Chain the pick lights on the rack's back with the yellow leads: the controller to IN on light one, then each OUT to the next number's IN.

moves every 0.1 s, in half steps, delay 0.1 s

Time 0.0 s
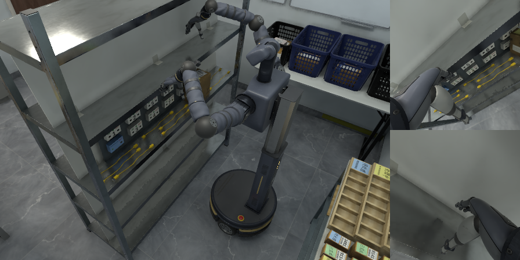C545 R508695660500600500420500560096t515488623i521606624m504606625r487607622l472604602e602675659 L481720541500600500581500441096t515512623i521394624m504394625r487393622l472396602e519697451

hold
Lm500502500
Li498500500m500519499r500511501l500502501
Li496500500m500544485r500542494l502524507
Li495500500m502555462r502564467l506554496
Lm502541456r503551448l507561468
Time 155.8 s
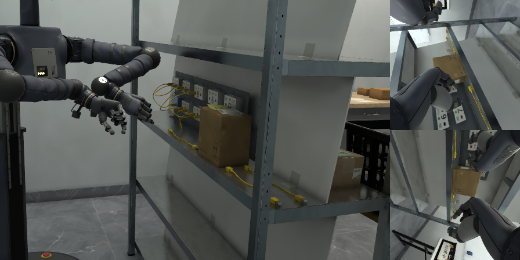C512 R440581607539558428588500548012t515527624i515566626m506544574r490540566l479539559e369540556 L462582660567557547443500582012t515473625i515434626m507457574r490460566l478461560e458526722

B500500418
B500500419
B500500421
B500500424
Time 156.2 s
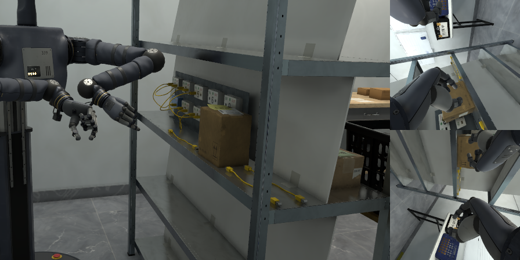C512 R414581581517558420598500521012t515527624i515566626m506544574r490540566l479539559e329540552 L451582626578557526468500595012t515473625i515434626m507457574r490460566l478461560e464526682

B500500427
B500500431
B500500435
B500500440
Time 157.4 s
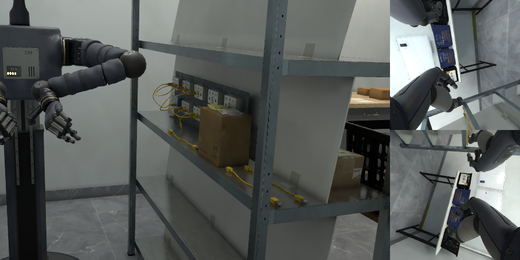C512 R360581556480558421597500475012t515527624i515566626m506544574r490540566l479539559e274540567 L413582580581557488515500599012t515473625i515434626m507457574r490460566l478461560e451526628

B501500496
B505500500
L502500499 B513500501
R500502496 B522500501
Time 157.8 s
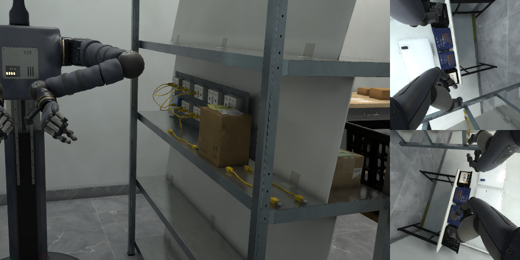C512 R359580555479557421597500474012t515527624i515566626m506544574r490540566l479539559e273540566 L412582578581557486516501599012t515473625i515434626m507457574r490460566l478461560e452526623

R501504493 B530500501
B537500501
B544500500
B550500500
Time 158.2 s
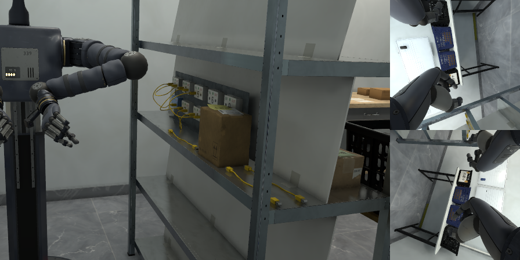C512 R363581544479557421597500474012t515527624i515566626m506544574r490540566l479539559e277540555 L416582566581557486516500599012t515473625i515434626m507457574r490460566l478461560e455526613

B556500501
B561500501
B564500500
B567500500
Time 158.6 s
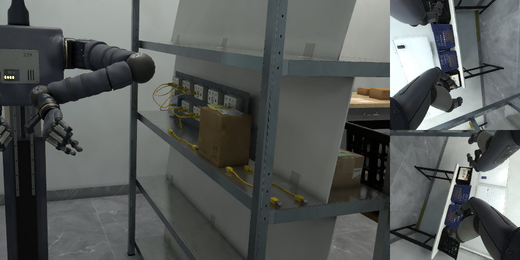C512 R373581518479558421597500474012t515527624i515566626m506544574r490540566l479539559e288540526 L426582540581557486516500599012t515473625i515434626m507457574r490460566l478461560e466526584

B569500501
B569500501
B569500500
B568500500
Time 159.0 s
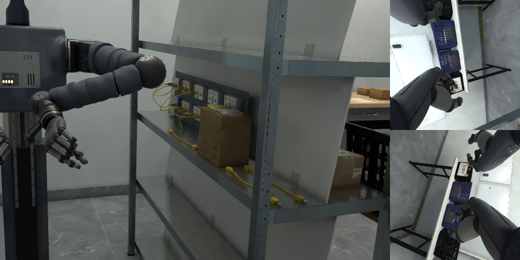C512 R384581489479558421597500475012t515527624i515566626m506544574r490540566l479539559e299540497 L437582512581557487516500599012t515473625i515434626m507457574r490460566l478461560e477526555

B566500501
B562500501
B558500500
B553500500
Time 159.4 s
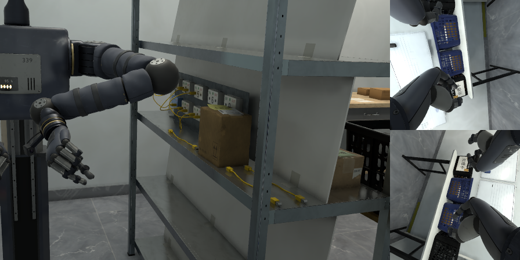C512 R394581462479558421597500475012t515527624i515566626m506544574r490540566l479539559e309540471 L447582485581557487516500599012t515473625i515434626m507457574r490460566l478461560e487526530

B547500500
B540500500
B533500500
B526500501
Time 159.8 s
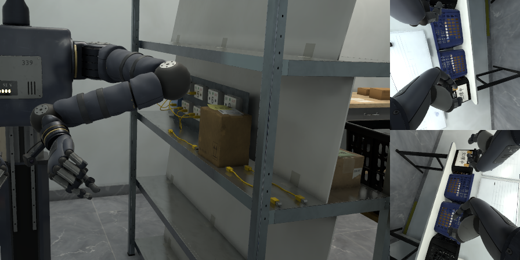C512 R401581443479558421597500475012t515527624i515566626m506544574r490540566l479539559e315540454 L454582466581558487516500599012t515473625i515434626m507457574r490460566l478461560e493526512

B518500501
B509500500
B502500501
B500500507
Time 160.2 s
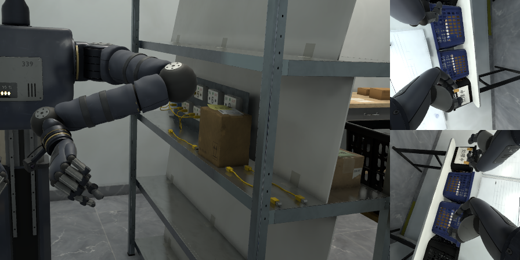C512 R404581437479558421597500475012t515527624i515566626m506544574r490540566l479539559e317540449 L456582460581558487516500599012t515473625i515434626m507457574r490460566l478461560e495526508

B500500515
B500500523
R504502498 L504502498 B500500531
B500500539
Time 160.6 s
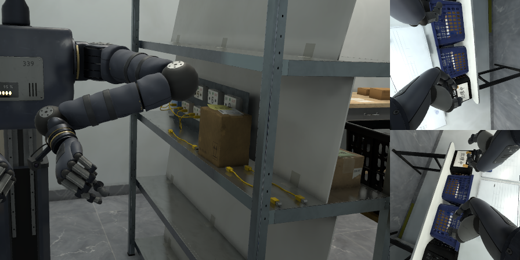C512 R408581439483558420598500479012t515527624i515566626m506544574r490540566l479539559e322540447 L460582464581557490512500599012t515473625i515434626m507457574r490460566l478461560e497526513

B500500546
R502498504 B500500552
L501500502 B500500557
L503500501 B500500563
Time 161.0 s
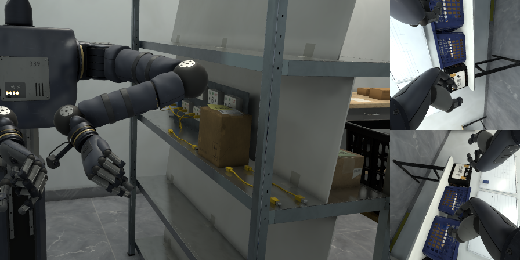C512 R425581444494558418600500492012t515527624i515566626m506544574r490540566l479539559e339540440 L473582476582557501498500600012t515473625i515434626m507457574r490460566l478461560e503526529

B500500568
B500500572
R501500502 B500500575
B500500578
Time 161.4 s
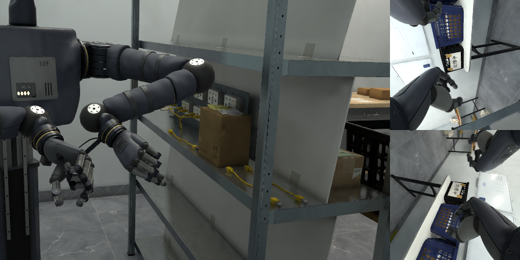C512 R449581456510558419599500513012t515527624i515566626m506544574r490540566l479539559e365540434 L490582497580557518478500597012t515473625i515434626m507457574r490460566l478461560e508526556

B500500580
B500500581
L499500503 B500500582
B500500582
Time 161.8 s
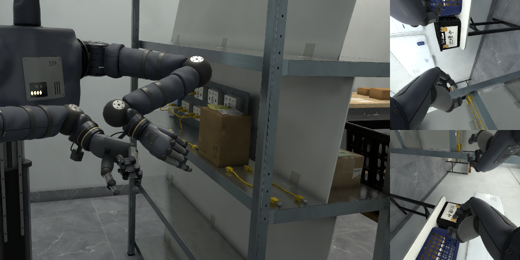C512 R473581476530558424593500537012t515527624i515566626m506544574r490540566l479539559e397540435 L503582526573557537455500589012t515473625i515434626m507457574r490460566l478461560e506526587

B500500581
B500500579
B500500576
B500500572
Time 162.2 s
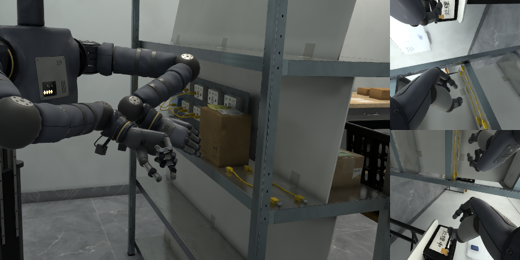C512 R494581506550558435579500561012t515527624i515566626m506544574r490540566l479539559e435540446 L508582561560557556432500573012t515473625i515434626m507457574r490460566l478461560e493526625

B500500568
B500500563
B500500558
B500500552
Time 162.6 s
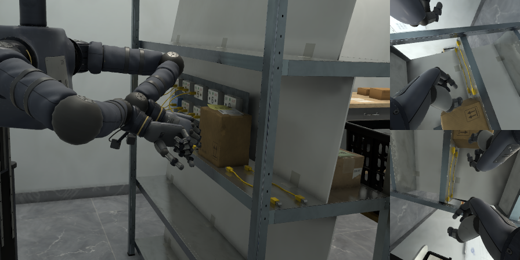C512 R503581530562558446565500576012t515527624i515566626m506544574r490540566l479539559e457540460 L506582588547557567418500558012t515473625i515434626m507457574r490460566l478461560e479526646

L501500497 B500500545
R499500498 B500500538
B500500531
L499498498 B500500524
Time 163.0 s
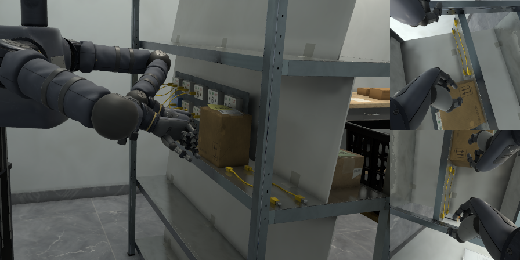C512 R506581546568558454556500583012t515527624i515566626m506544574r490540566l479539559e467540468 L502582603539557572412500548012t515473625i515434626m507457574r490460566l478461560e470526655

R499500498 B500500516
R498498496 L501500497 B500500508
L501500497 B505500502
R501500497 B518500499
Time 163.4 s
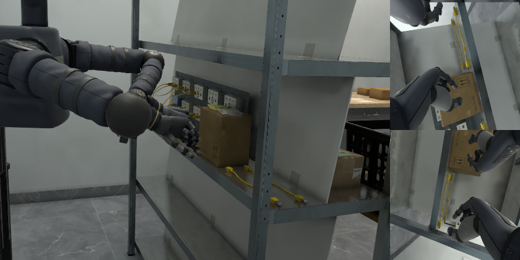C512 R507581552570558458551500586012t515527624i515566626m506544574r490540566l479539559e473540472 L500582609535557574410500543012t515473625i515434626m507457574r490460566l478461560e466526660

B533500499
B540500499
B536500499
B523500500
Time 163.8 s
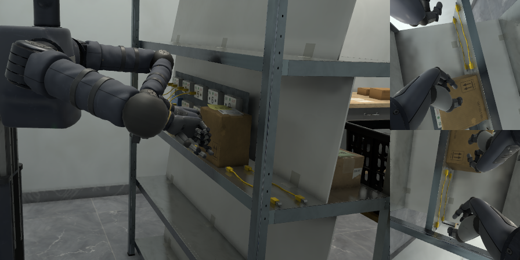C512 R522581553570558458551500586012t515527624i515566626m506544574r490540566l479539559e488540473 L515582610535558574410500543012t515473625i515434626m507457574r490460566l478461560e481526661

hold
hold
hold
hold
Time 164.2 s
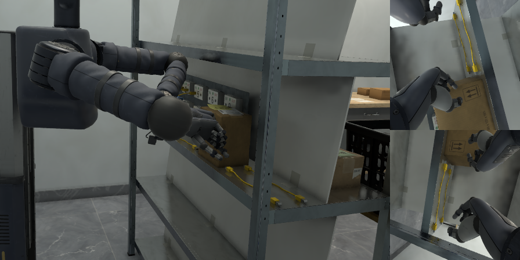C512 R525581553570558458551500586012t515527624i515566626m506544574r490540566l479539559e490540473 L518582610535557574410500543012t515473625i515434626m507457574r490460566l478461560e483526661

hold
hold
hold
hold
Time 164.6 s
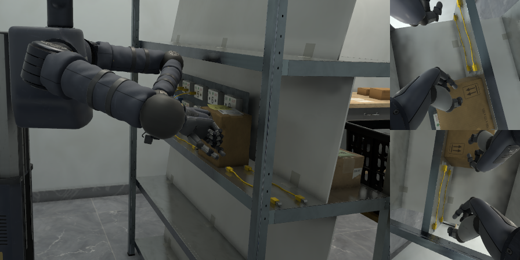C512 R525581553570558458551500586012t515527624i515566626m506544574r490540566l479539559e490540473 L519582610535557574410500543012t515473625i515434626m507457574r490460566l478461560e483526661

hold
hold
R540516486500514500500 L508506498
R574530474500528500500 L512510496
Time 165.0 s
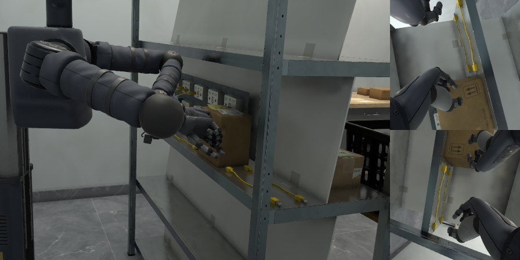C512 R524581553570557458551500586012t515527624i515566626m506544574r490540566l479539559e490540473 L517582610535557574410501543012t515473625i515434626m507457574r490460566l478461560e483526661

R580534471500534500500 L513512494
R573534472500536500500e511514530 L512512489500502500500
R571534476500534500500e512514537 L514514488
R571534476499534498500e511516539 L519516488
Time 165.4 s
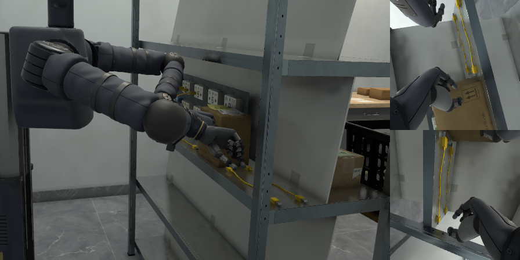C512 R540588547558558442570500571012t515527624i515566626m506544574r490540566l479539559e491544478 L520584609535557574410500543012t515473625i515434626m507457574r490460566l478461560e484527659

R571536476500536500500e511518544 L523518488
R569534477500536500500e511518548 L523520488500502500500
R569534481499534498500e510518555 L522520482
R563530486501532497500 L520518481499502498500
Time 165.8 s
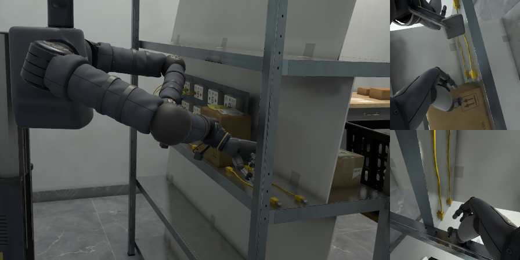C512 R557597540538557427589501546012t515527624i515566626m506544574r490540566l479539559e494548491 L526589606536557574410500544012t515473625i515434626m507457574r490460566l478461560e486530655

R538518495502520499500 L512510487
R513506498
R500500500
hold
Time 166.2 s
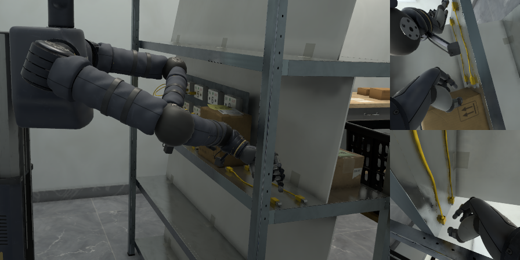C512 R564600539529557423594500535012t515527624i515566626m506544574r490540566l479539559e494550496 L528591603537557573410501545012t515473625i515434626m507457574r490460566l478461560e486531654

hold
hold
R501500502 L501502502
R501500502 L502500504
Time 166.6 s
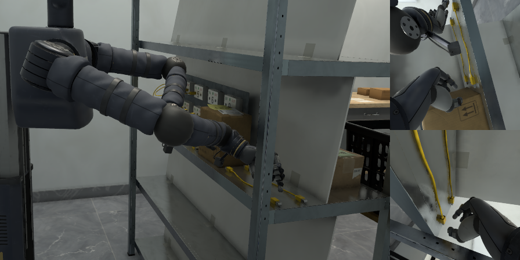C512 R564600539529557423593500536012t515527624i515566626m506544574r490540566l479539559e494550496 L528591603537557573411501545012t515473625i515434626m507457574r490460566l478461560e486531654

L501500502
hold
hold
R501516497500498500500
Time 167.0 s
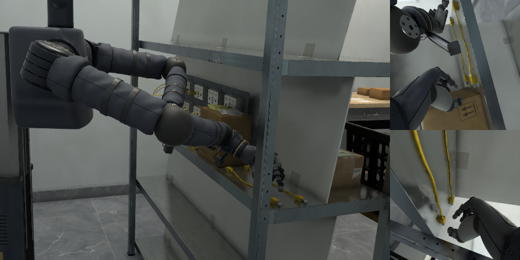C512 R564600539529557423593500536012t515527624i515566626m506544574r490540566l479539559e494550497 L528591604537557573411501545012t515473625i515434626m507457574r490460566l478461560e486531654

R503534496
R501536497
R500526500499498498500
R500516500
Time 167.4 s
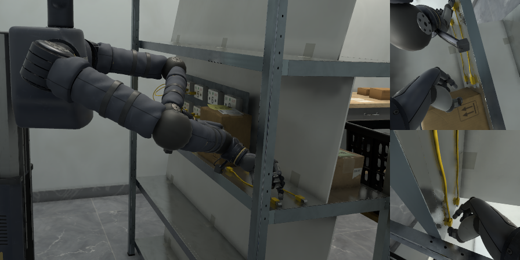C512 R565607539530557424593500537012t515527624i515566626m506544574r490540566l479539559e493553497 L528591604537557573411501545012t515473625i515434626m507457574r490460566l478461560e486531654

hold
Ri500501500
hold
Rt500504500i500495500
Rt500505500
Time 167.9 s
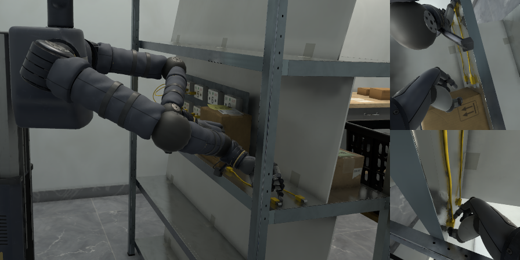C512 R565607539531557424593500537012t514528624i515566626m506544574r490540566l479539559e493553498 L528591604537557573411501545012t515473625i515434626m507457574r490460566l478461560e486531654

Ri501494500
Rt501504500i501493500
R500498500t501504500i501493500
R499492498t500504500i501492499
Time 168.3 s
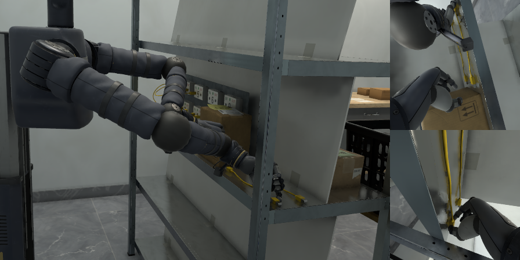C512 R565607539531557424593500537004t515532625i516560627m506544574r490540566l479539559e493553498 L528591604537557573411501545012t515473625i515434626m507457574r490460566l478461560e486531654

R497482499500498500500t500504499i501494498m500500499 L502500499
R495470503500484500500t501509497i502491496m500500497r500500497l500501498 L505504497500494500500
R492464506500470500500t501508497i501494497l501500497e500470451 L510510497500488500500
R492472506500464500500m500500497r500500497l501500497 L512512496500486500500
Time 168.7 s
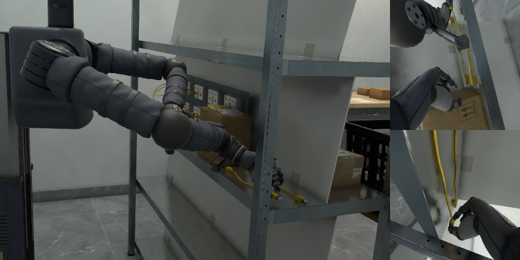C512 R564602540540557428588500548003t515533624i516558626m507544572r490540564l479539558e493550491 L529592604534557575409501541012t515473625i515434626m507457574r490460566l478461560e486532652

R494484505500462500500i501493498m500500497r500500497l501500497 L511512495500486500500
R494494505500462500500t501506498i501493498m500500497r500500497 L512512496500488500500
R495496507500462500500t501507498i501492498m500500497r500500497l500500498 L513512498500488500500
R495498507501462502500t501506498i501493498m500500497r500500497l500501498 L514512497500486500500
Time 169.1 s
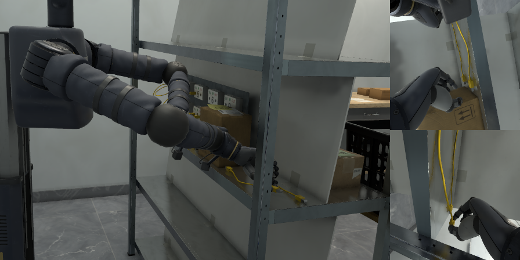C512 R563599541557557440573500568003t515533624i516559626m507544569r490540561l479539555e492547483 L532594603527557577405501533012t515473625i515434626m507457574r490460566l478461560e487534649

R494498505501462502500t501508498i501492498m500500497r500501498 L513510495500486500500
R496496504500462500500t501509498i501491497m500500497r500501498l500501498e487474457 L513510495500488500500
R496496506500462500500t501508498i501492497m500500497 L513510495500488500500
R496496506500462500500t501509498i502491497r499501498l500501499 L512510496500486500500
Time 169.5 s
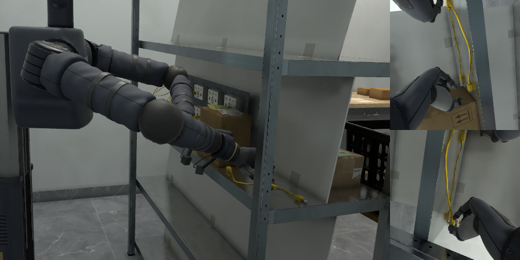C512 R563599544573557461547500588003t515533624i516558626m507544565r491541558l479540552e488541471 L535597602518557580402500521012t515473625i515434626m507457574r490460566l478461560e488538643

R494496505500462500500t501511497i502490497m500501498l500501499 L512510496500486500500
R496496504500462500500t501512496i502488496 L513510494500488500500
R496496504501462502500t501513496i501486495r500501499l500501499 L511510495500488500500e504504476
R497496504501462502500t501514496i502486495 L512512496500488500500
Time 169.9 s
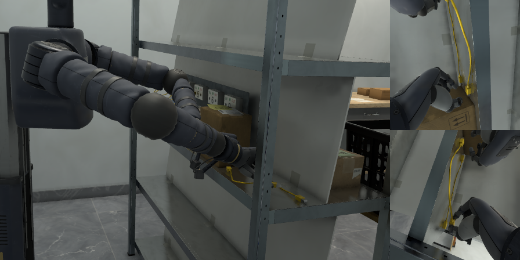C512 R562598546580557481523501597003t515534624i516558626m507545563r490542557l478541551e486539466 L537599601510557581401500512012t515473625i515434626m507457574r490460566l478461560e489540639

R497496504502464499500t501512496i502487495r500501499 L513510500500488500500
R498498501502478499500t501510497i502489496 L509506500500492500500
R500500500500492500500t501506498i501493498 L502502499
Ri501494498r500500501l500500501
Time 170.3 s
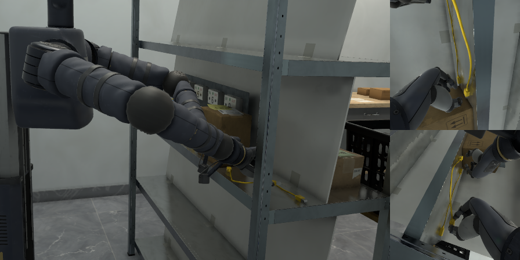C512 R562597547583556498502500600004t515533624i516558626m507545563r490543556l478542551e484535462 L539601601504557582400500505012t515473625i515434626m507457574r490460566l478461560e489542634

Rm500499501
Rl501499501
Rt501506499m500500502r500500501l501499501
L500508504500496500500
L502524513500488500500
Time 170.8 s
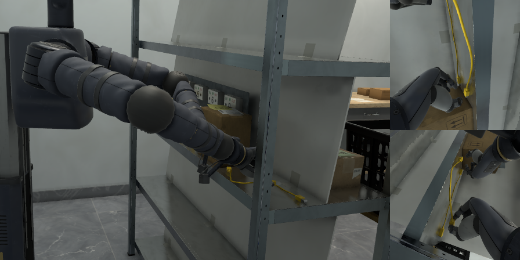C512 R562597547582557498502500600004t515533624i516559626m507545565r490542557l479541552e484535463 L539601601504557582400500505012t515473625i515434626m507457574r490460566l478461560e489542634

L501532515499488498500
L502530508499494498500
L500522500500498500500
L499508498
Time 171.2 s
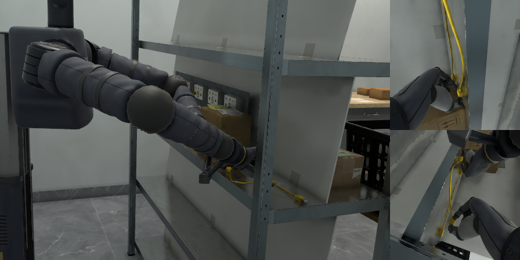C512 R562598547582557498502500600004t515533624i516559626m507545565r490542558l479541552e484535463 L539608603499558582400500498012t515473625i515434626m507457574r490460566l478461560e488546632

hold
hold
hold
Lt500494500i500507500
hold
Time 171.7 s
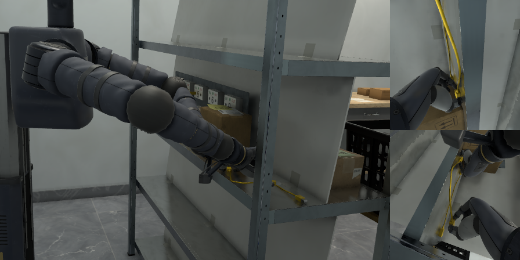C512 R562597547582557498502500600004t515533624i516559626m507545565r490542558l479541552e484535463 L539608603499557582400501498011t515472625i515434626m507457574r490460566l478461560e488546632

Li501508500
Lt500494499i501508499
L498496501t500495500i501509499
L498488501t501496499i501507498
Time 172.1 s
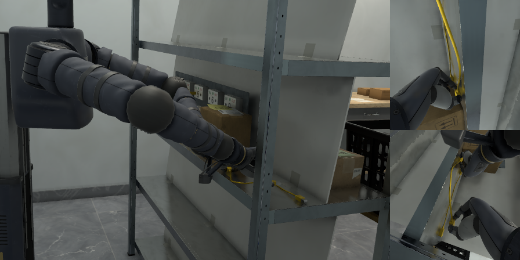C512 R562597547582557498502500600004t515533624i516559626m507545565r490542558l479541552e484535463 L539608603499557582400501498003t515467625i515440627m507457574r490460566l478461560e488546632

L500478500500508500500t502490497i502511496m500500498r500500498l501500498
L501470497500522500500i502509496m500500497r500500497
L498466496500532500500t501491497i501507498m500500497l501500497e504464538
L496468496500536500500m500500497r500500497e502460544
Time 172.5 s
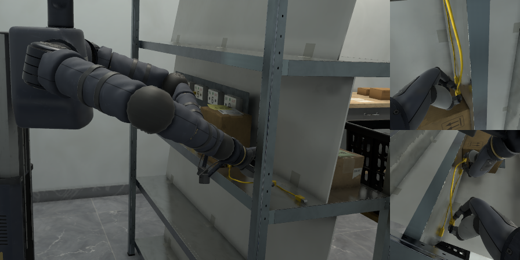C512 R562597547582557498502500600004t515533624i516559626m507545565r490542558l479541552e484535463 L539602602511557581401500513003t515467625i516441626m507457571r491460564l479461557e489541638

L496476497500528500500t501493498m500500497r500500497l500500498
L497488499500514500500t500494498i501508497m500500497l500500498
Rt500507498 Lm500500497r500500497l500500498
hold
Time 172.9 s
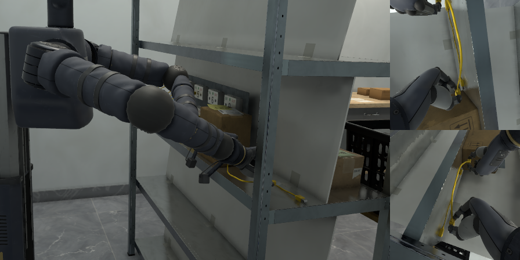C512 R562597547582557498502500600004t515533624i516559626m507545565r490542558l479541552e484535463 L539599602522557579403501526003t515467624i516441626m507456568r491460561l479461555e489537642

Lt500492498i501507498m500499498r499499498l500499498
R489498501500502500500 L494496496500506500500
R471498505500506500500 L482490491500520500500
R458500510500508500500 L474486488500530500500t501493498r500498499l500499499
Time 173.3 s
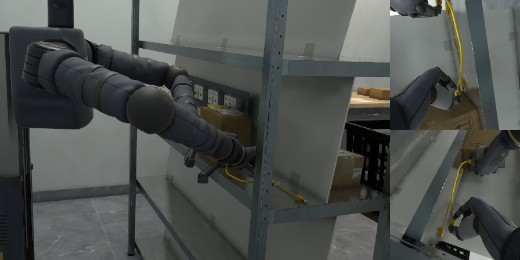C512 R559597547582557497504500600004t515533624i516559626m507545565r490542558l479541552e483536462 L538598601527557577405501533003t515467624i516441626m507455566r490460559l478460553e488536644

R453500508500510500500 L472486489500534500500
R454498507500510500500e492508493 L474486488500534500500
R458500510500510500500 L474488488500532500500
R461498511500510500500 L475488490500532500500e492474533
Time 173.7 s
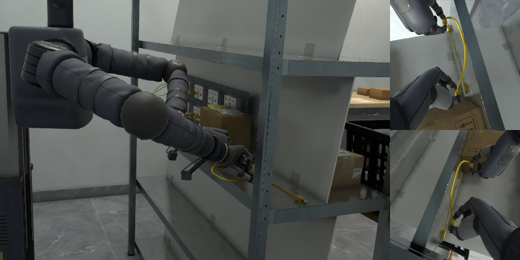C512 R550597549582557491510500599004t515533624i516559626m507545565r490542558l479541552e482538460 L533595598544557569415501553003t515467624i516441626m507455566r490458558l478459552e487533650

R461500511500510500500 L473486491500534500500e490470534
R462498510500510500500 L472484489501534502500
R461498511500510500500 L472486489501532502500
R455500509500510500500 L475486490500532500500
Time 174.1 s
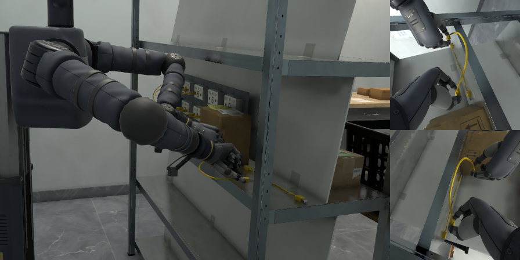C512 R541597550581557485518500598004t515533624i516559626m507545565r490542558l479541552e481540460 L528592595560557556431500573003t515467624i516441626m507455566r490458558l478459552e485527657

R447498506500510500500 L475484490498532501500
R433498500500510500500e495514498 L473482491498532501500e482474536
R421496495500510500500 L473484491500532500500m500500499e482472531
R434496493 L480488492500524500500
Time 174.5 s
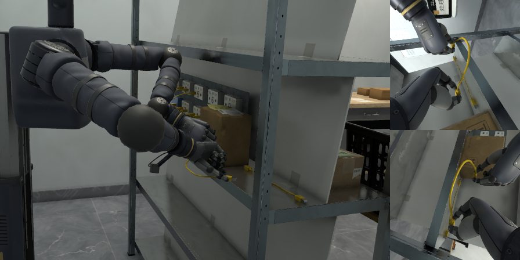C512 R528597551580557479525500597004t515533624i516559626m507545565r490542558l479541552e480544461 L522588592572557540451500587003t515467624i516441626m507455566r490458558l478459552e481522665

R469498496t500509497i501492497m500500499
R495500498498502501500t500507498i501493498r500500499l500500499
Ri501494498 L503502501500500500500
R501500502t501506498l501500500
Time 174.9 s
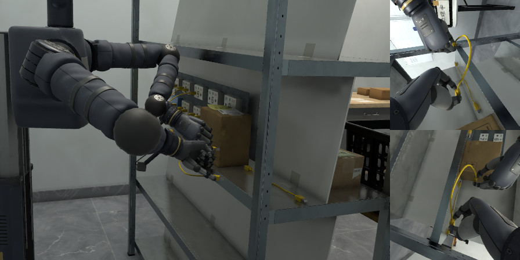C512 R522596550579557477528500596004t515533624i516559626m507545564r490542557l478541552e479546460 L521587591574557534458500591003t515467624i516441626m507455565r490458558l478459552e479520668

Rm500499500r500500501l500500501
hold
hold
R500500500 L499500498
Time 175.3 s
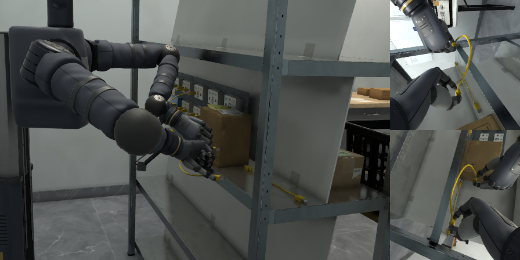C512 R522596550579557477528500596003t515533624i516559625m507544565r490542558l478541553e479546460 L521587591575557534458501591003t515467624i516441626m507455565r490458558l478459552e479520668

hold
hold
hold
B500500503
B500500513
